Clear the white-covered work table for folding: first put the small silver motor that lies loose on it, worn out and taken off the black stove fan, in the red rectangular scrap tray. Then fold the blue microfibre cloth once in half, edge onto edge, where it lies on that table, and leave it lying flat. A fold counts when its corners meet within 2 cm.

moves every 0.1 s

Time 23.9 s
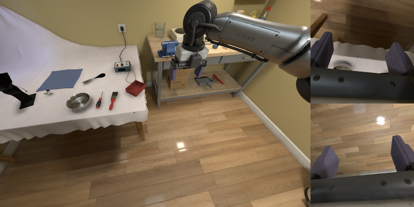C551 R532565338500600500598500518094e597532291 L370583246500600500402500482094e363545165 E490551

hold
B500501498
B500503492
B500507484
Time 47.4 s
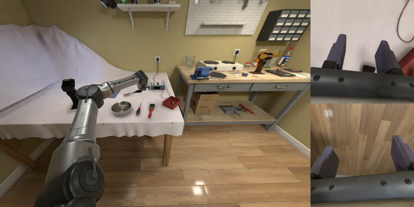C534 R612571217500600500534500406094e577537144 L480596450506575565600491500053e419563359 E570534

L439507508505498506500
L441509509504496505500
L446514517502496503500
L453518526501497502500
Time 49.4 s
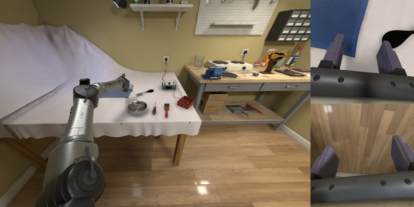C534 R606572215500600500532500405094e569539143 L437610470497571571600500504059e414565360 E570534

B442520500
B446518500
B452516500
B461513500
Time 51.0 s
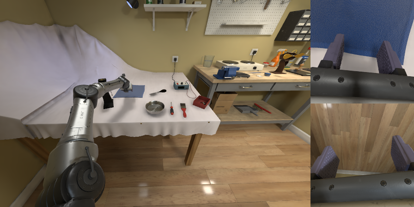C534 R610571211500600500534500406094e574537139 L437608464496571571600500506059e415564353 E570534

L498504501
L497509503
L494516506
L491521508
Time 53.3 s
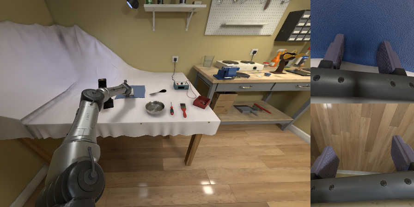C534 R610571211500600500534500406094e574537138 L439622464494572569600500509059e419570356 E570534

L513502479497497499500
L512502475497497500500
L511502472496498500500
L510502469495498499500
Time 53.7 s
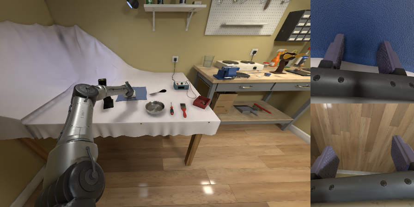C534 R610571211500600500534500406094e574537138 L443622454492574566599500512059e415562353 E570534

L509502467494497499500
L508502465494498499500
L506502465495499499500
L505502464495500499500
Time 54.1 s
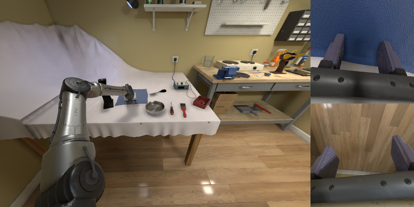C534 R610571211500600500534500406094e574537139 L447623437491580560599500515059e410553349 E570534

L505502463494500499500
L504502463494500499500
L502503464494500499500
L501502464494500499500
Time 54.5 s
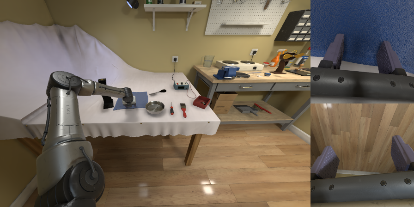C534 R610571211500600500534500406094e574537139 L448623421492584553599500515059e406545343 E570534

L501502463494500499500e489488488
L501503463494500500500
L501502463495501500500
L501502465495501499500
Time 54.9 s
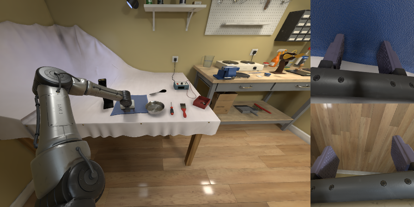C534 R610571211500600500534500406094e574537138 L449623405493588547599500515059e401539338 E570534

L501502467495500499500
L501502476496500499500
L500502485497500499500
L500502493
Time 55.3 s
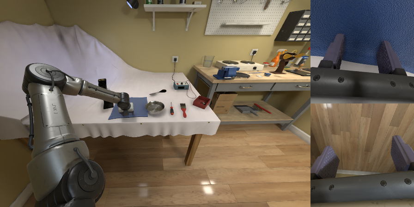C534 R610571211500600500534500406094e574537138 L449624396494590542599500515059e399536334 E570534

hold
hold
L501496500
L501490500
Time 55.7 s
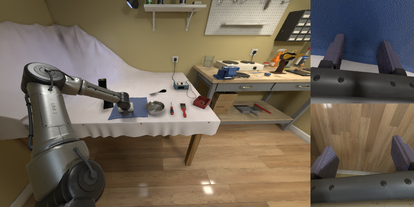C534 R610571211500600500534500406094e574537138 L449623395494591542599500515059e399535334 E570534

L499480501
L494473502e492491487
L480475500499501500500
L464484497497502500500
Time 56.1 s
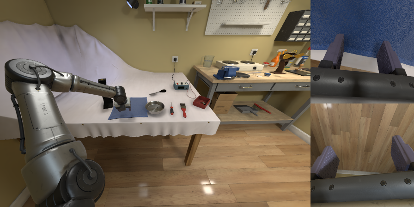C534 R610571215500600500534500406094e574538142 L442613399494591541599500514059e395532331 E570534

L453492495496503500500
L451497495496503499500
L455499496496502499500
L464500496497502500500
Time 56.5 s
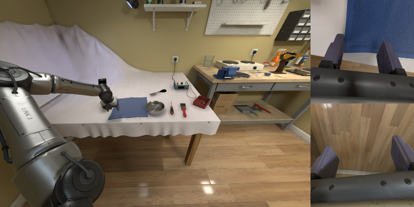C534 R610571211500600500534500406094e574537139 L425611393497593536599500510059e387529317 E570534

L475499498
L485500499499501500500
L494500499
L498500500
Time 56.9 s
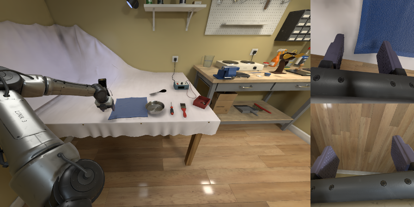C534 R610571211500600500534500406094e574537139 L417611392497594534600500509059e383530313 E570534

hold
L500500500
L501501500500500500492
L502504500
L504510500500501500475
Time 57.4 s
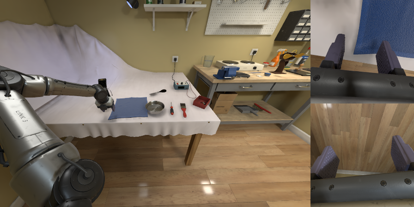C534 R610571211500600500534500406094e574537139 L417612393497594534600500509057e383531313 E570534

L506516500
L508520500500502500482
L507520500
L503517499
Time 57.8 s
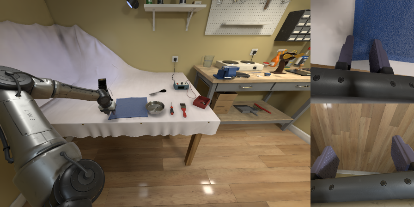C534 R610571211500600500534500406094e574537139 L420620393498594534600500506030e385533318 E570534

L501513499
L500510500
L500505500
hold
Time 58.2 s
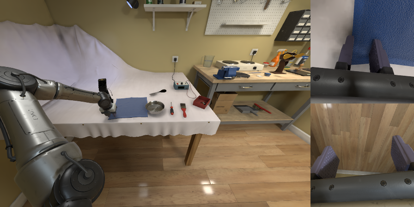C534 R610571211500600500534500406094e574537139 L420624392498594534600500506030e385534319 E570534

L500501500500500500490
L500501500500500500490
L500501500500500500490
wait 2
L500501500500500500490
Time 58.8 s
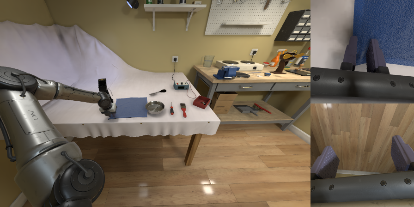C534 R610571211500600500534500406094e574537139 L420624392498594534600500506020e385534319 E570534

L500501500500500500490
L500501500500500500493
L500501500500500500495
hold
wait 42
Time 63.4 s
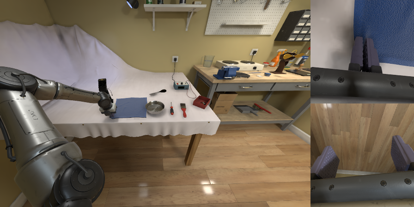C534 R610571211500600500534500406094e574537139 L420624393498594534600500507004e385534320 E570534

L502497500
L505491500
L507483500
L510477500
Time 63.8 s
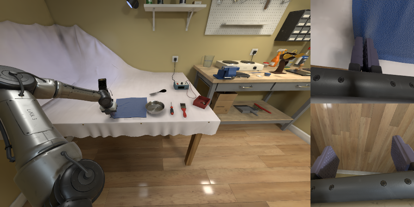C534 R610571211500600500534500406094e574537139 L422621392498594534600500506004e385533319 E570534

L514474501
L519474501
L526476501
L532479502
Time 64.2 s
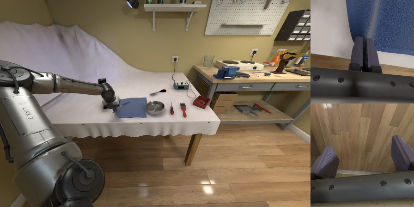C534 R610571211500600500534500406094e574537139 L431609393498594534600500507004e388529318 E570534

L535483502
L537487502
L539494502
L540501502
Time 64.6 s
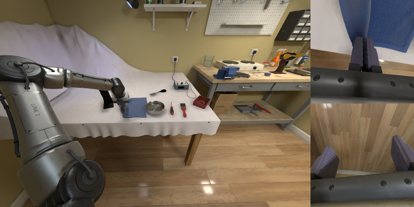C534 R610571211500600500534500406094e574537139 L447603394498594534600500507004e395528325 E570534

L539509502
L537515502
L534518501
L530519501
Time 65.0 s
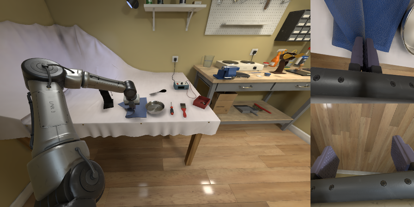C534 R610571211500600500534500406094e574537139 L463609394498594534600500507004e403532335 E570534

L522519501
L515519501
L510518500
L507517500
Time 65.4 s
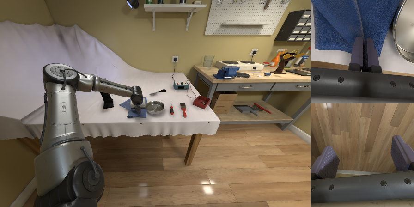C534 R610571211500600500534500406094e574537139 L471617395498594534600500507004e409538342 E570534

L505514500
L504510500500501500522
L503505500
L501502500500500500500
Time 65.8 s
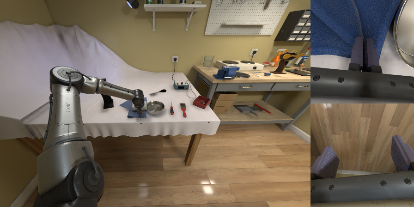C534 R610571211500600500534500406094e574537139 L473622395498594534600500506004e410540344 E570534

hold
hold
hold
hold
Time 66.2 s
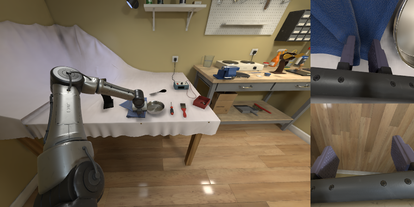C534 R610571211500600500534500406094e574537139 L473622395498594534600500506026e410541344 E570534

hold
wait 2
L500495500
L500489500
L500481500
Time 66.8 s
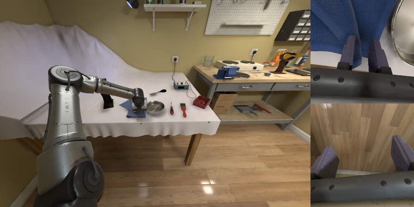C534 R610571211500600500534500406094e574537139 L473619395498594534600500506026e410540343 E570534

L498475502500499501503
L491473508502494501500
L482475514504488502510
L474485520506483504500
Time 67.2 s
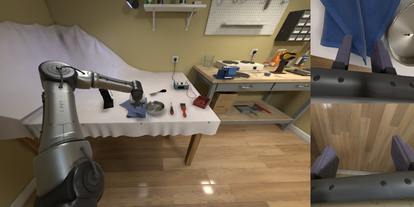C534 R610571211500600500534500406094e574537139 L467607399491592537598502519036e408535340 E570534

L468496525508479505506
L466501526508478505500
L466501526508478505506
L466501526508477505500
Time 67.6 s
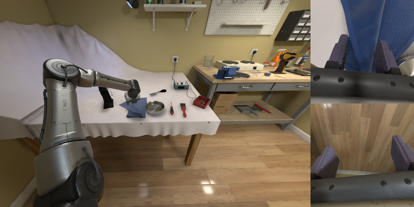C534 R610571211500600500534500406094e574537139 L452608411471586542586505551048e411533341 E570534

L466501525509477505506
L466501525509478505500
L467501524508479505504
L471501521507481505500
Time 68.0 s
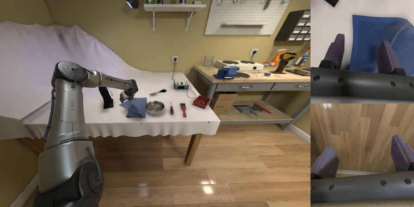C534 R610571211500600500534500406094e574537139 L439608420453579540567502574058e415536344 E570534

L477501516505484504500
L484501511504489503500
L491500507503494502500
L496500503
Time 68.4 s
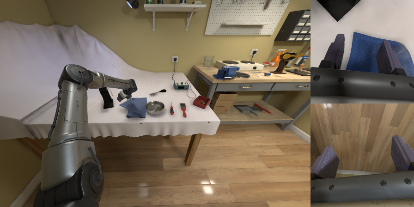C534 R610571211500600500534500406094e574537139 L432608426443574535553500585058e418540347 E570534

hold
L500500500500500500500
hold
L500501500500500500494
L500505501
L499511502500501500476
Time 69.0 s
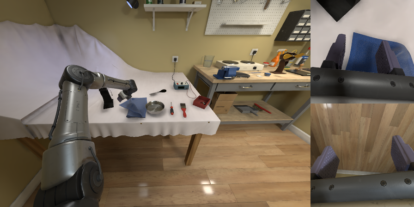C534 R610571211500600500534500406094e574537139 L431610426443574535552500585050e418540348 E570534

L498518503500502500500
L497523503500502500484
L498523502500502500500
L499518501
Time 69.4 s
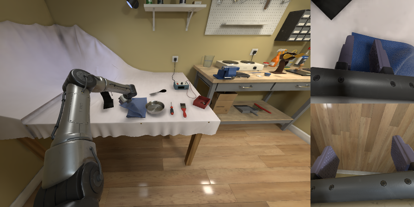C534 R610571211500600500534500406094e574537139 L430619427444574537555500584030e418545350 E570534

L499514501
L500510500
L500505500
L500502500
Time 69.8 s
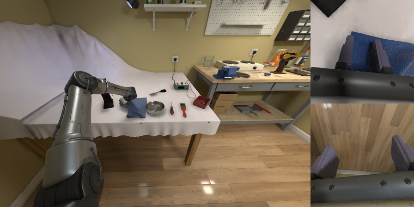C534 R610571211500600500534500406094e574537139 L430622427444574537555500584030e419547351 E570534

hold
L500501500500500500490
L500501500500500500490
L500501500500500500490
hold
L500501499500500499490
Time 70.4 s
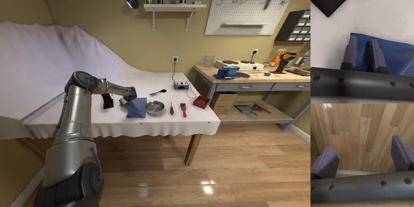C534 R610571211500600500534500406094e574537139 L430622428444574537555500584020e419547351 E570534

L500501499500500500490
L500501500500500500490
L500501500499500500490
L500501499499500500493
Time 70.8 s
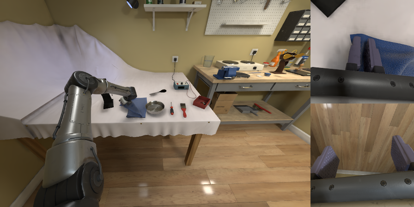C534 R610571211500600500534500406094e574537139 L430622428444574537555500584010e419547351 E570534

L500501499500500500495
hold
hold
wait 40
L502496501500501500500
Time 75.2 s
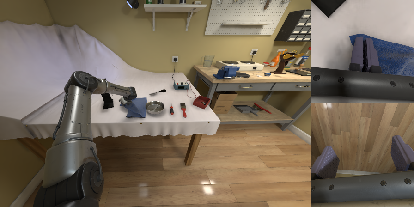C534 R610571211500600500534500406094e574537139 L430622427444574537555500584004e419547351 E570534

L504490502500503500500
L507481505500505500500
L511474508500507500500
L517472511501511500500
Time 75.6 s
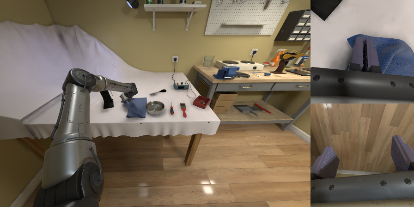C534 R610571211500600500534500406094e574537139 L434613430448574542562500578003e418544349 E570534

L522474514501516500500
L526479516501518501500
L527485517501518501500
L528490518501519500500
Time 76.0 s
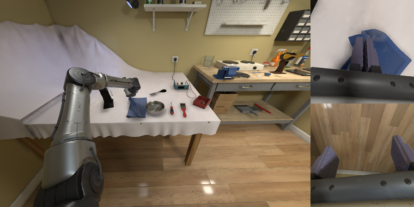C534 R610571211500600500534500406094e574537139 L446605437460573555581500559003e419543349 E570534

L528495517501519500500
L528501516501519501500
L528505516501519501500
L528510517502520500500
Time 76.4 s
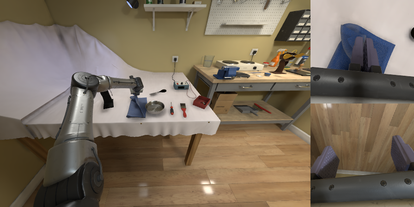C534 R610570211500600500534500406094e574537139 L458606445477572566595500533003e421548352 E570534

L527513516502519500500
L525517514501517500500
L522520512501515500500
L516521509501511500500
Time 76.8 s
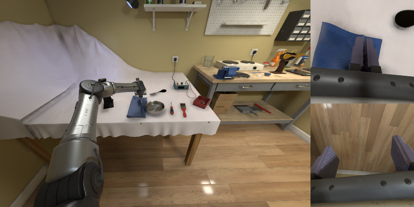C534 R610571211500600500534500406094e574537139 L468612450492571570599500511003e423559355 E570534

L510519506501507500500
L506515504500504500500
L504512502500502500522
L502507501
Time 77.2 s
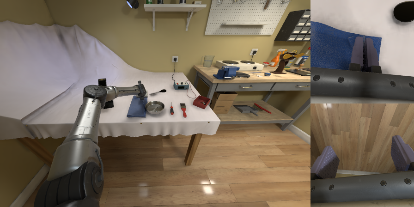C534 R610571211500600500534500406094e574537139 L471620452497571571600500503003e424565357 E570534

L501502500500501500500
L500500500
hold
hold
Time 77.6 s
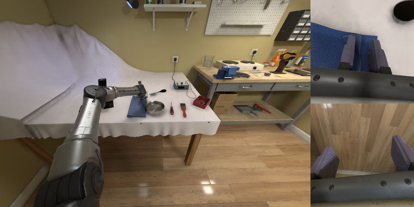C534 R610571211500600500534500406094e574537139 L471620452498571571600500503025e424566357 E570534

hold
L502498501
L505496501
L511497500
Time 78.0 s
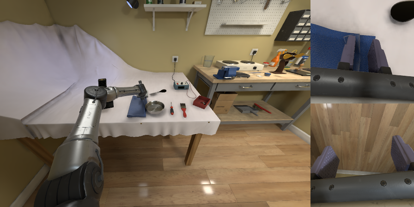C534 R610571211500600500534500406094e574537139 L473619452498571571600500503025e424567357 E570534

L516498501
L517498501
L516495500
L511487499
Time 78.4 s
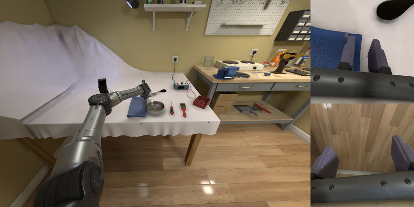C534 R610571211500600500534500406094e574537139 L480617452498571570600500503025e427578358 E570534

L506481498
L503483498
L502489499
L501495499
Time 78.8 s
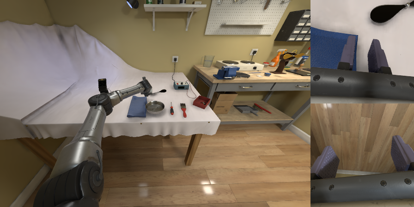C534 R610571211500600500534500406094e574537139 L481611451498571571600500503025e427579358 E570534

hold
hold
L500500500
L499500499500500500504
L497500496499500500500
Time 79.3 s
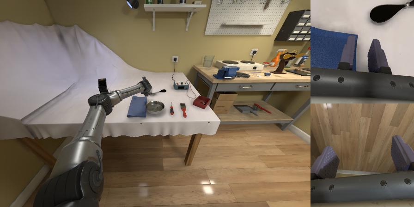C534 R610571211500600500534500406094e574537139 L481611451498571571600500503025e427578358 E570534

L493499492498500500516e493461496
L486499484496500500500e492443493
L480499476493499499518e489443488
L472500469491498499500
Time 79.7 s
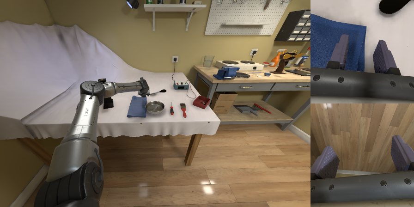C534 R610571211500600500534500406094e574537139 L476610444498575566600500503050e423557355 E570534

L468504465490498500510
L474513470492499500500
L484522479495499499500
L493524488
